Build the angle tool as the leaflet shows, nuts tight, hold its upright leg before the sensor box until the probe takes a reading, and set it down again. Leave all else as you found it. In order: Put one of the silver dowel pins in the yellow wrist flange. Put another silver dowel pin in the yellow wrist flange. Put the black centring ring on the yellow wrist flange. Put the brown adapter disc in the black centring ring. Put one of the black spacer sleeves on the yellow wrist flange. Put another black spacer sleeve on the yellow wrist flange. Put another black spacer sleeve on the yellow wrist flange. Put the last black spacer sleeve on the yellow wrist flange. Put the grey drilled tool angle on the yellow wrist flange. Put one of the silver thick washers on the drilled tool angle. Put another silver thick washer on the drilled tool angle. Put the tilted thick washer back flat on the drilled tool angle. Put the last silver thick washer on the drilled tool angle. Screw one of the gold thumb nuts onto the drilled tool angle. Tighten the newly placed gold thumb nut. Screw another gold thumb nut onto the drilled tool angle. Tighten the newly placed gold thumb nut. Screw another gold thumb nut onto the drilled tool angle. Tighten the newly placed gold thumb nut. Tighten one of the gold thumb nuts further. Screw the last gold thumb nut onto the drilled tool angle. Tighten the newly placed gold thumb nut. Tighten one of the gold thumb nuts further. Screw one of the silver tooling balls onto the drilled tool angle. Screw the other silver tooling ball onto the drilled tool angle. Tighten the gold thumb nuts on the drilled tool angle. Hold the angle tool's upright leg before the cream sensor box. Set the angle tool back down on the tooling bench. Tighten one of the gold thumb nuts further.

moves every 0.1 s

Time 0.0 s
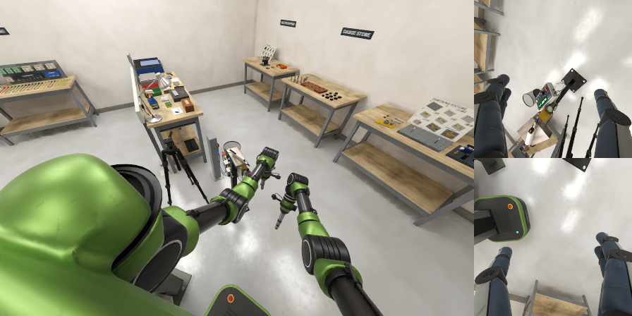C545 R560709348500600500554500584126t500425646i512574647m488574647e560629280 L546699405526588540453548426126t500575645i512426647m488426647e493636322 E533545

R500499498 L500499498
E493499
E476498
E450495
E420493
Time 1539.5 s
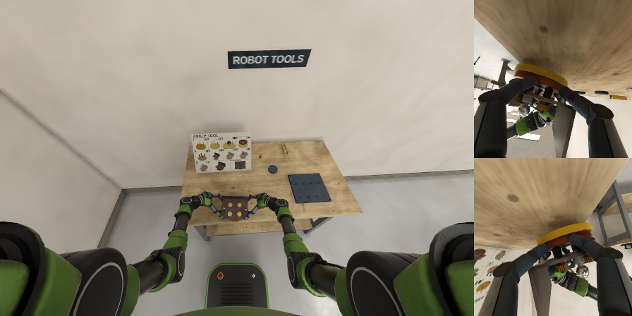C551 R513740345419558498501498400059t500483646i512534648m488584642e555657257 L477740346581558497502503600060t500517645i512466646m488415642e441657260 E500552

Ri500504496
Ri500504496
Ri500503496
Ri500501499
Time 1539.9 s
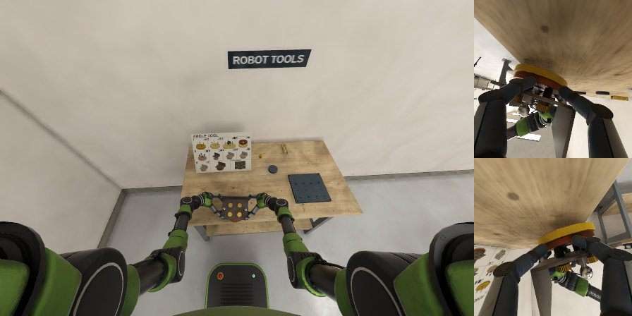C551 R512740345419558498501499400062t500483645i512536643m488589640e555657257 L477740346581558496503504600060t500518645i512466646m488415642e441657260 E500552

Ri500499502
Ri500494504
Ri500490504
Ri500490504
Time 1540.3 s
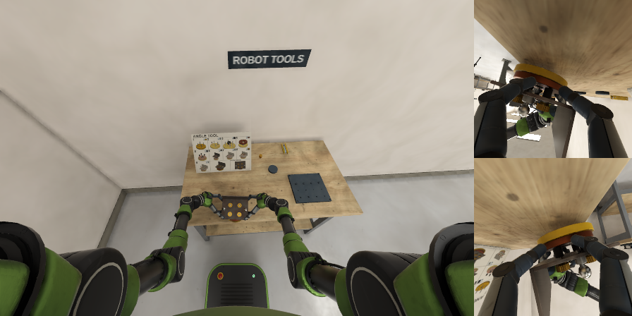C551 R512740345419558498501498400063t500481646i512535647m488586641e555657257 L477740346581558496503503600060t500518645i512466646m488415642e441657260 E500552

Ri500489504
Ri500489502
Ri500490500
R495495500499503500500i500491497 L505497498498498500500
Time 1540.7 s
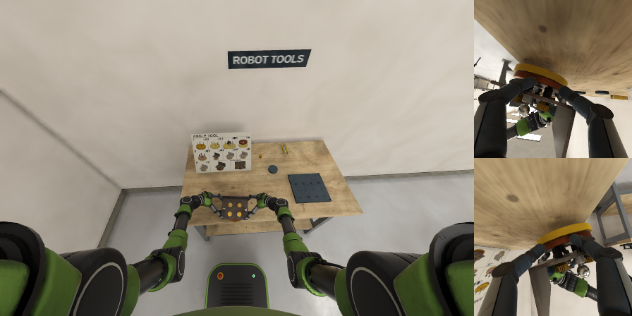C551 R512741345419559497502498400063t500479646i512534649m488585642e555657258 L477740346581558496503503600060t500518645i512466646m488415642e441657260 E500552

R496496500497503501500i500495497 L506499498496498500500
R496498500496503501500i500499496 L506500498495498500500
R495499500494503501500i500501496 L505501498493498500500
R495500500493502500500 L504501499493498500500
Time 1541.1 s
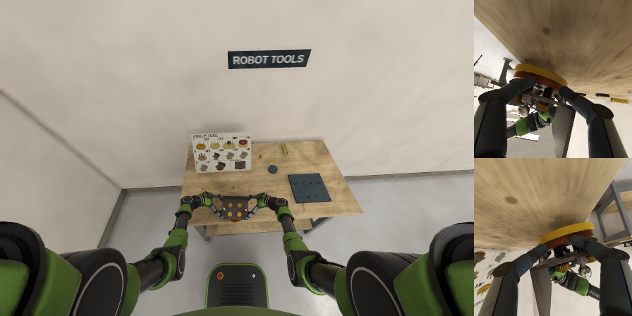C551 R512741345419558496501494400061t500482646i512534645m488587641e555657258 L477741346581558494502508600060t500518645i512466646m488415642e441657261 E500552

R496501499493502500500 L504501500493498500500
R497501500493502500500i500501502 L504500501493499500500
R497501499494502500500i500500503 L504499500494499500500
R496499499495501499500
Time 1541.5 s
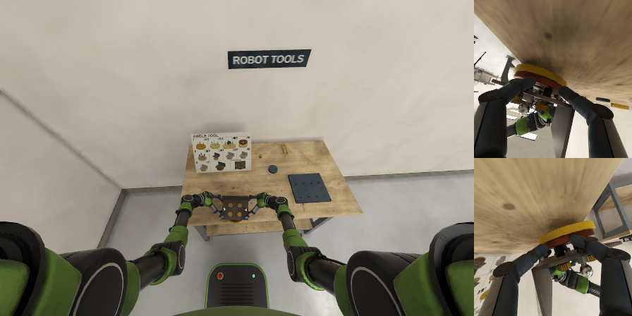C551 R513742345418557493500488401059t500483646i512534645m488584642e555657261 L477743346581558490502514599060t500518645i512466646m488415642e441656264 E500552

Ri500499504 L505497499
Ri500499504
hold
Ri500502503
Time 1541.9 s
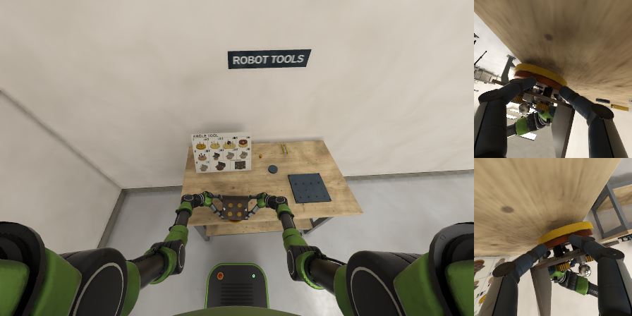C551 R513743345419558491501487401059t500481646i512532647m488583643e555657262 L476743346581558490502515599060t500518645i512466646m488415642e441656265 E500552

R494497500499502500500i500505503
Ri500507502
Ri500509500
Ri500511499
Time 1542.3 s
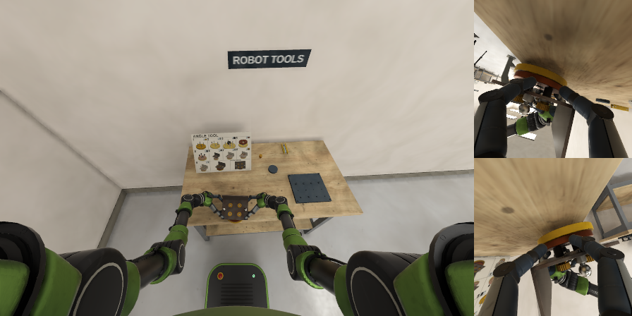C551 R513743345419558491501486401059t500483646i512533647m488584642e555656262 L476743346581558490502515599060t500518645i512466646m488415642e440656265 E500552

Ri500513498
Ri500513498
Ri500511499
Ri500508501
Ri500505503
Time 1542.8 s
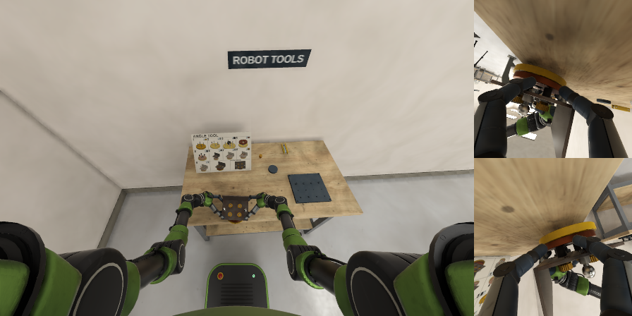C551 R512743345419558492501487401063t500483646i512537645m488588640e555656262 L477743345581558489503515599060t500518645i512466646m488415642e441656265 E500552

R496496499i500500504
Ri500495504
Ri500495504 L505496499499498499500
Ri500495503
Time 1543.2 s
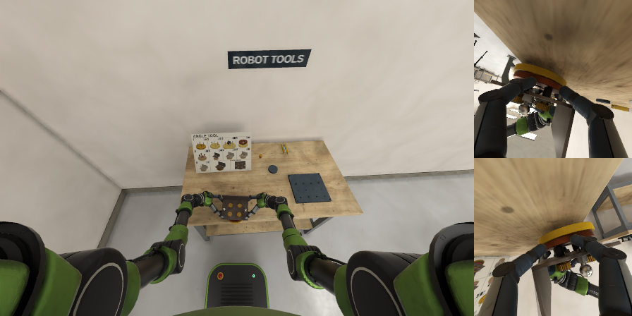C551 R513743345419558491501487401062t500481646i512535647m488585641e555656262 L477743346581558489503515599060t500518646i512466646m488415642e440656265 E500552

Ri500495502
Ri500496500 B501500500
Ri500497499 B507500500
Ri500498497 B518500500
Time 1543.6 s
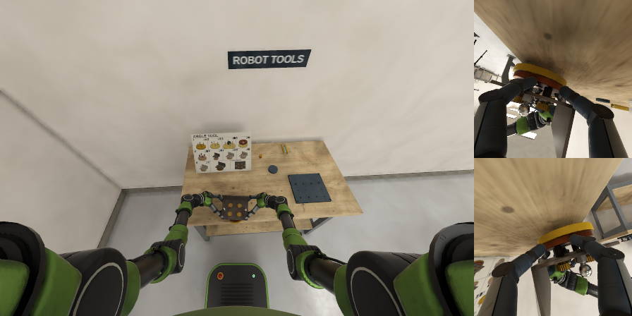C551 R513743345419558491501487401062t500480646i512534648m488585642e555656263 L477743346581557489502515599060t500519646i512467646m488415642e440656266 E500552

Ri500498496 B531500500
Ri500498496 B541500499
Ri500499499 B548500499
Ri500501502 B549500499
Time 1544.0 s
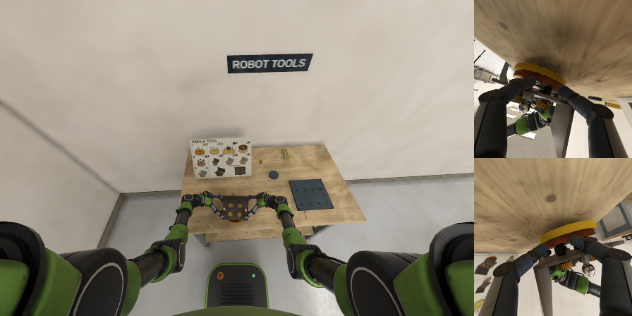C551 R513742346418557492501486401059t500482646i512533643m488585642e555656264 L477743347581558490502515599060t500518645i512466647m488415642e440656267 E500552

B546500500
Ri500503504 B537500500
Ri500503504 B526500500
B512500500
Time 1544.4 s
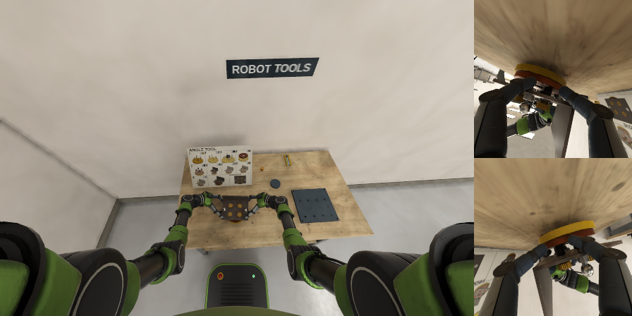C552 R513743343418557491501486401057t500482646i512531646m488583643e555656259 L476743344581558489502515599060t500518645i512467646m488415642e440656261 E500552

Ri500507503
Ri500511503
Ri500515502
Ri500519502
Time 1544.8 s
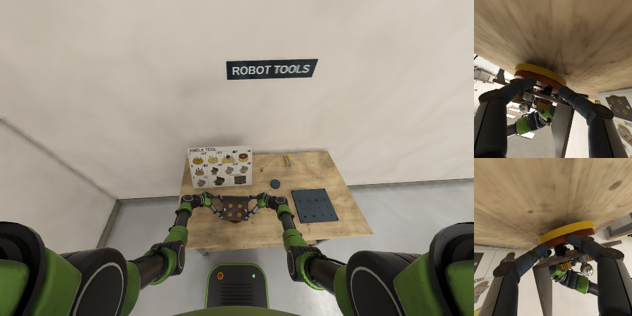C551 R513742345418557492500487401057t500482646i512531647m488583643e555657262 L476743346581558490502515599060t500518645i512467646m488415642e440656265 E500552

Ri500522501
Ri500524500
Ri500524500
Ri500525500
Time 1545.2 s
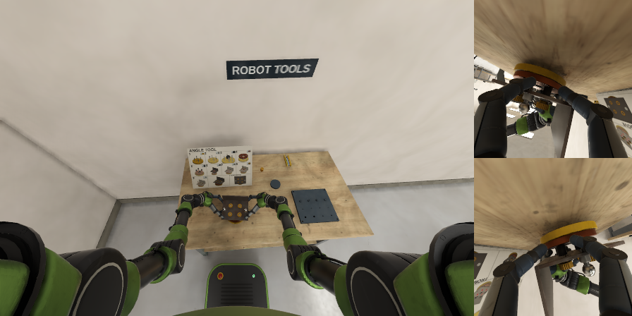C551 R513743345419558492500487401061t500482646i512534646m488587641e555656261 L476743345581558489502515599059t500517645i512466646m488415642e440656264 E500552

Ri500524500 L506494498
Ri500522500
Ri500520501
Ri500518501 L506496502499498500500
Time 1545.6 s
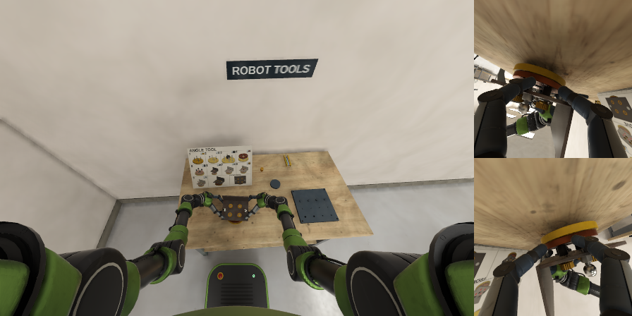C551 R513743346419558493500487401062t500482646i512536646m488588640e555657262 L477743346581558489503515599059t500517645i512466646m488415642e440656266 E500552

Ri500515502
Ri500513502
Ri500511503
Ri500509503 L505495499
